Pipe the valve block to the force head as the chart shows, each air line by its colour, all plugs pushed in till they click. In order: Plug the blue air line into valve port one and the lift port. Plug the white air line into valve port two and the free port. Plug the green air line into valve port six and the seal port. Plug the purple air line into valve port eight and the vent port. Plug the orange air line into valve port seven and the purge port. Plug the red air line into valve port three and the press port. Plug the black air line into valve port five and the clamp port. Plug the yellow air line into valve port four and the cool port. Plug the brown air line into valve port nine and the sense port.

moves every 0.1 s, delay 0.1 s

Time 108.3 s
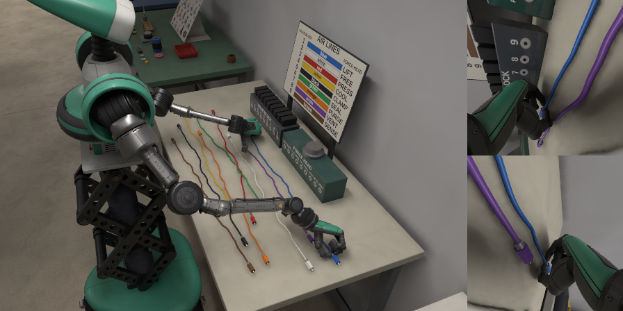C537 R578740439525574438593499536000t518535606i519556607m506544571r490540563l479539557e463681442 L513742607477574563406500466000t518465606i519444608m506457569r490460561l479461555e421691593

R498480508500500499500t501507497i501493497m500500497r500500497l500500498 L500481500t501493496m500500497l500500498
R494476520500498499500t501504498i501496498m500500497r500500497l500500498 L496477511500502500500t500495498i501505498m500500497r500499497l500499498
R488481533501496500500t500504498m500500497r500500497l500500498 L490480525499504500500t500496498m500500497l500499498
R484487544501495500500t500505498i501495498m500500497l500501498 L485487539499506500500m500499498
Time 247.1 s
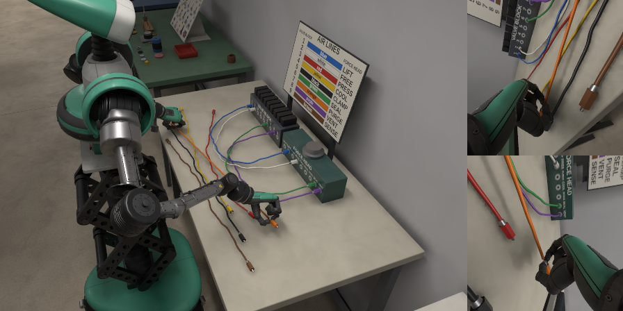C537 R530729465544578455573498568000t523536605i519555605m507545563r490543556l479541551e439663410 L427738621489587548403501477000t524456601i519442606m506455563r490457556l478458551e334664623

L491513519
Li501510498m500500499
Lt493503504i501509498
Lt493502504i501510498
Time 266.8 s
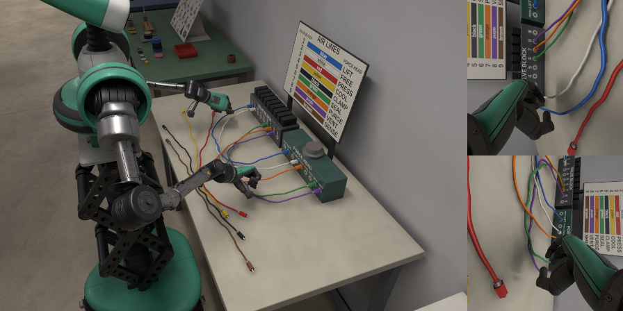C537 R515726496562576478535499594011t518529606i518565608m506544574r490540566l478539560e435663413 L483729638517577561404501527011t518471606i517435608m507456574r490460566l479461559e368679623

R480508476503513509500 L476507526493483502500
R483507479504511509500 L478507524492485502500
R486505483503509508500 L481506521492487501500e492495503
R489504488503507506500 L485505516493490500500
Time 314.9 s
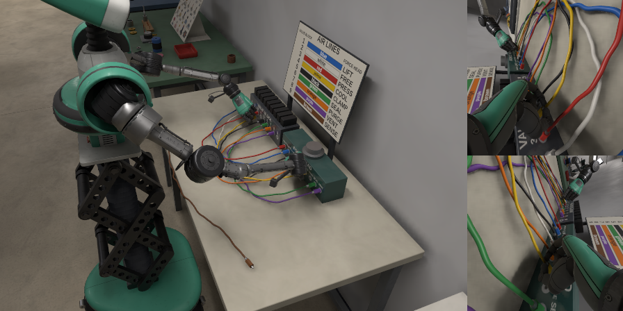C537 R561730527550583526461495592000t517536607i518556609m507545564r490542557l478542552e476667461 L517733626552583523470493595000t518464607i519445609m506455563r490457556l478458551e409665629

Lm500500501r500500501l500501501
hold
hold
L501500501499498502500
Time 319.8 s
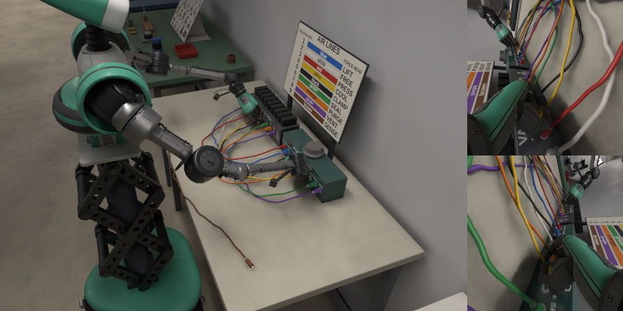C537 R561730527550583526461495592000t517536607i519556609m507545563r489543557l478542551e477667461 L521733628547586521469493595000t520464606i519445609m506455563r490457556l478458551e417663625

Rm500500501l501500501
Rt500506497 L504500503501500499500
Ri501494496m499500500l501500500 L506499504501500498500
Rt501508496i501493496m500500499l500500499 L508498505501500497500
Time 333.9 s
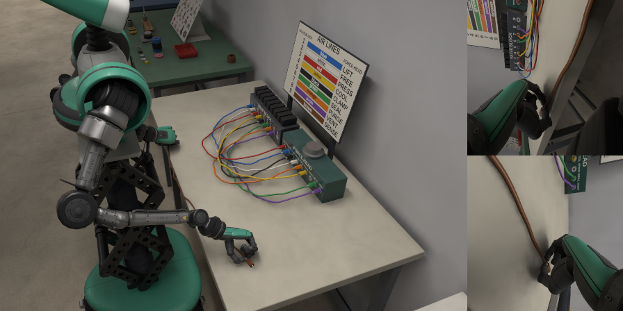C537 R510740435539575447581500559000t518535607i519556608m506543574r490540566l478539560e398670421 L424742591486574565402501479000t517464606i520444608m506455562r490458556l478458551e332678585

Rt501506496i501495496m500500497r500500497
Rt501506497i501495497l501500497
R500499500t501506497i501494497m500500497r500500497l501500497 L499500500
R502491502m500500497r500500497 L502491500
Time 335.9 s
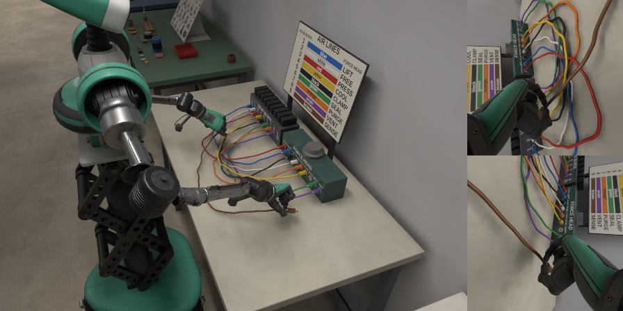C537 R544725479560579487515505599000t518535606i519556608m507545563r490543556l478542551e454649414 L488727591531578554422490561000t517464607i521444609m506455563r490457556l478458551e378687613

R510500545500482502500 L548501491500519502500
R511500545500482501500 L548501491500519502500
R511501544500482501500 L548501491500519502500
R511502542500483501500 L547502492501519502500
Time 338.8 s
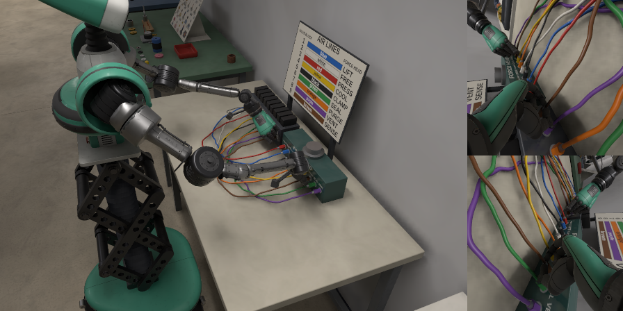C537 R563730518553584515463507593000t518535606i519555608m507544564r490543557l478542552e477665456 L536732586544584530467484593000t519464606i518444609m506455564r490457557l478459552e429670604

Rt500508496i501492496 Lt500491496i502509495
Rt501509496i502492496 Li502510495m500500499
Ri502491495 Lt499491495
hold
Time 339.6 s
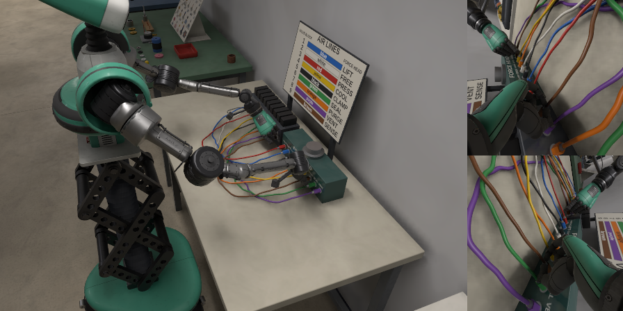C537 R563730519553584515463507593000t519535606i520555608m507545563r490543556l478542551e477664457 L537732586544584530467484593000t519464606i520444609m506455563r490457556l478458551e429670604

R510500502500500499500 L508500505501500498500
R512499502 L511499506501500497500
R513499503 L512499506501500497500
R514499503501501499500 L512499506501500498500
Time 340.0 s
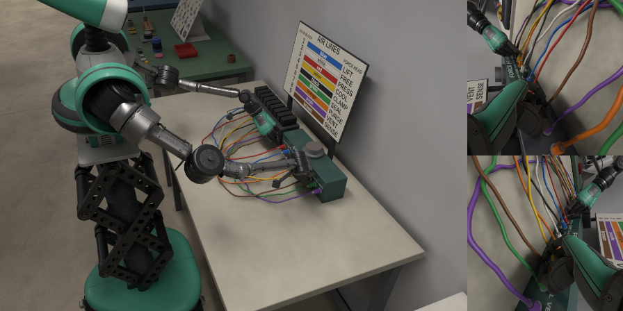C537 R564730519553583515462508592000t519535606i520555608m507545563r490543556l478542551e478664460 L538732587547583531467484593000t519464606i520444609m506455563r490457556l478458551e430670603

R513499502 L510500506
R511498502 L508499506
R508499501 L505499504
R504499500500501499500 L502500502500500499500
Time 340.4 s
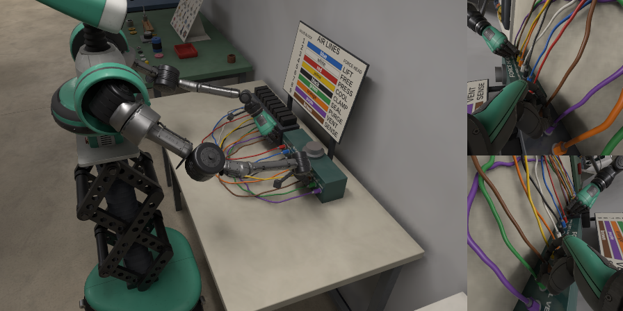C537 R565730519553583515462507592000t519535606i520556608m507545563r490543556l478542551e478664460 L538732587548582531467484593000t519464606i520444609m506455563r490457556l478458551e430670603

R500500500 L499501500
R497500499 L497501499
L497501499
Rt500508496i501492496 Lt500492496i501509495r500499499
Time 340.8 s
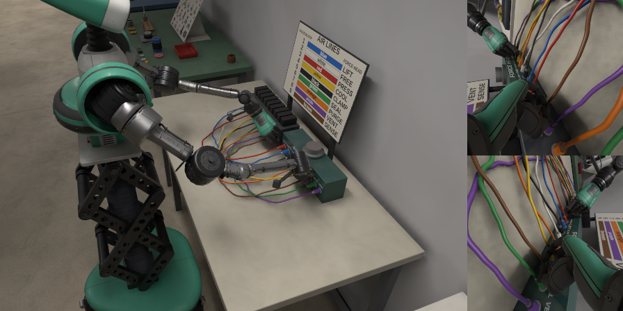C537 R564730519554583515463507593000t518535607i519555608m507545563r490543556l478542551e477665457 L538733587549582531467484593000t518464606i520444609m506455563r490457556l478458551e428671605

R499500500t499505497i500495497m500500499 Lt500495498i500506496
Rt500504498i500495498m500499500 Li500505497m500500501r499500500l501500500
Rm500499501r500500501l500500501 Li500506496r500500501
R499499500 Li501505497r500501501
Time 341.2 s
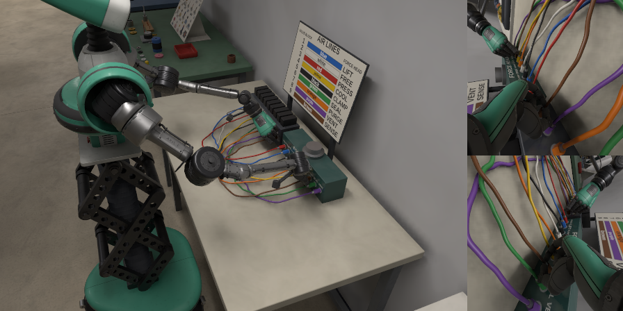C537 R564730519554583515463507593000t518535607i519555609m507545563r490543556l478542551e477665457 L537733587548582531467484593000t518464607i519444609m506455563r490457556l478458551e428671605

Rt500505498i501495497 Li501506496
Lt501494497i501507496
Rm500500501 Lt501493497
Rt500502499i500499498m500500503r500499502l501499502 L499498500t501496498i501503497m500501502r500500502l500501501
R499498499t500498499i499505498m500500506r500497504l501499503 L500498500t500502499i500496498m500501506r500503503l501501503
Rt500494501i499509499m499501507r500498507l500499504 L500497500t500507501i499491498m500501509r500501505l501502505
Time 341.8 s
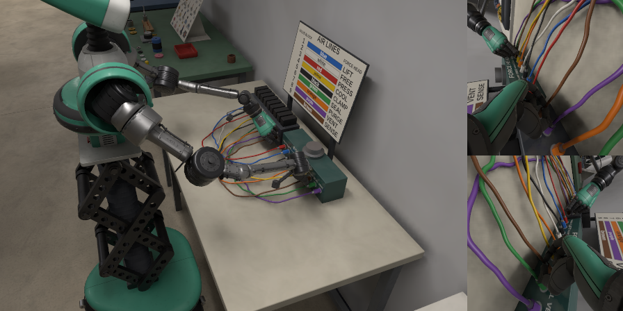C537 R564730519554583515463507593000t517535606i519556608m507544567r490541559l479541553e477665456 L537733587548582531467484593000t518464606i519443608m506456566r490458558l478459552e428671605

R499497500t500494500i499509500m499500506l500499503 L499496499t500508500i499491499m500501508r500501504l500501504
R498494500i499507501m500499504r500500504 L497492499m500500505r500500503
R496491500i499505501m500499503r500500502l500500502 L493488498498499500500t500502500r500500502l500500502
R489487496501503502500r500500502l500500502 L485485495493496500500r500500502
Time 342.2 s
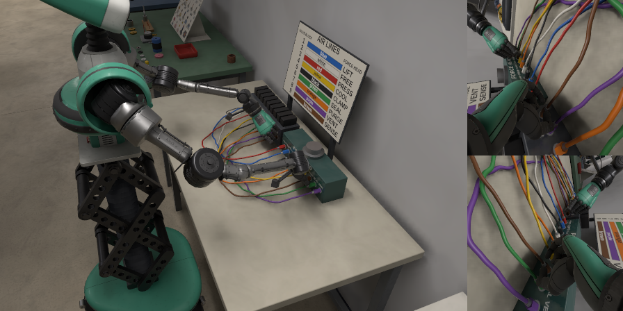C537 R563728518554583515463507593010t517529607i518565608m506544573r490540565l478540556e476665455 L537730586548582531467485593011t518471606i518435607m507457574r490460563l478460556e427671606

R481484491502507505500t500497500i500502500e490495468 L476486495489492501500t499503500i499497500r500500502l500500502
R477483486503512505500t499492501i499507500e486492461 L469486505489488500500t499509500i499492500r500500502
R477483483503515505500t498488501i499511500l500499501 L466485520491485500500t497512501i498488500r500500502
R483484482502517503500 L467485534494484500500t499509500i499491500l501500501
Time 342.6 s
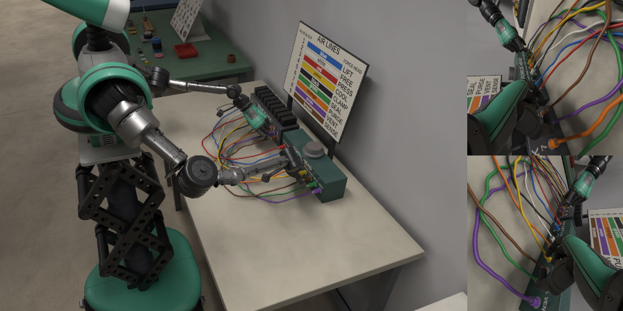C537 R554721513550586510477502597021t516522607i517572608m506543574r490540566l478540558e471662439 L524724588544586526452498588023t516479607i517427607m507456574r490460565l478460559e413676615

R490485483501517501500t499494500 L470487543497483500500t499505500
R494486483500517500500l501500501 L472487548499483500500t501502500l501501501
R495486482500518500500 L472487548500483500500
R495486481500518500500 L472487547500483501500
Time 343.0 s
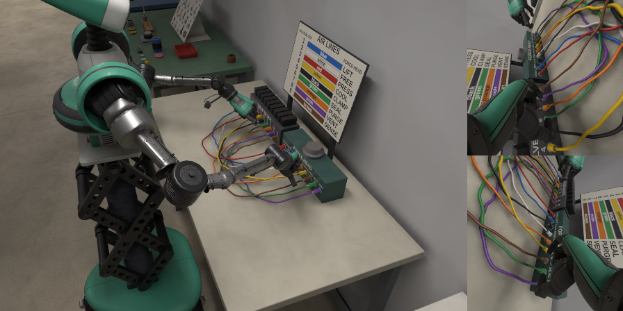C537 R551715505551586498502501600030t515516607i516578608m506543574r490540566l479539560e466656428 L511718607537586534432501573030t516484607i516422607m507456574r490460566l479461560e397676625

R495486482500518500500 L471487547500483501500
R496486484500517500500 L473487545500484501500
R496487485500515500500 L475488542501485500500e474494510
R497490488500512500500 L481491532501488500500
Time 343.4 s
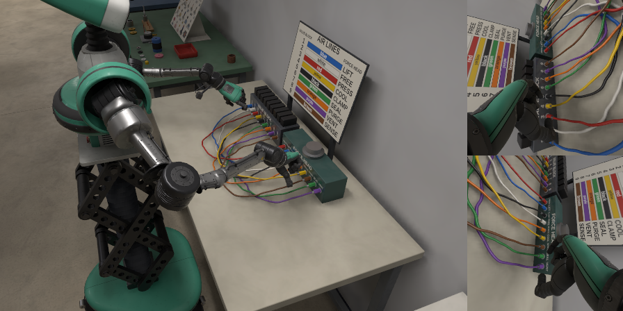C537 R549710498549586487526500597030t515516607i516578608m506543574r490540566l479539560e462652422 L499712626528587541417501556030t516484607i516422607m507456574r490460566l479461560e384672631

R498494492500508500500 L487495522500492501500
R499497496500504500500 L494497511500496501500
hold
hold
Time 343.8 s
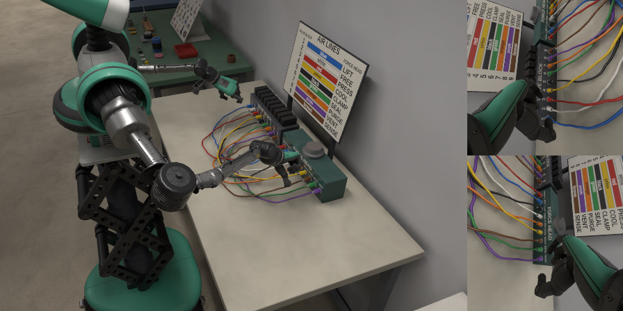C537 R548708495547586483533500594030t515516607i516578608m506543574r490540566l479539560e461651420 L496711632525587543413500549030t516484607i516422607m507456574r490460566l479461560e381671632

hold
hold
hold
hold
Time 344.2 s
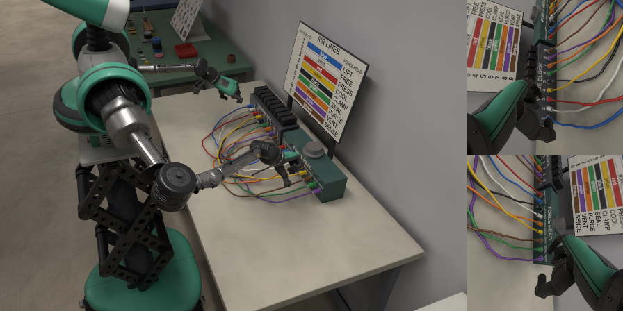C537 R548708495547586483533500594030t515516607i516578608m506543574r490540566l479539560e461651420 L496711632524587543413500549030t516484607i516422607m507456574r490460566l479461560e381671632

hold
hold
hold
hold
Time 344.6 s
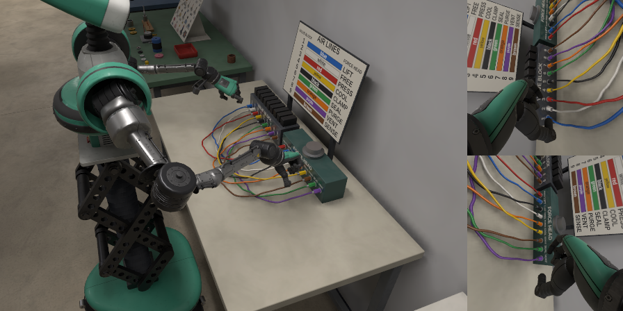C537 R548708495547586483533500594030t515516607i516578608m506543574r490540566l479539560e461651420 L496711632524587543413500549030t516484607i516422607m507456574r490460566l479461560e381671632

done
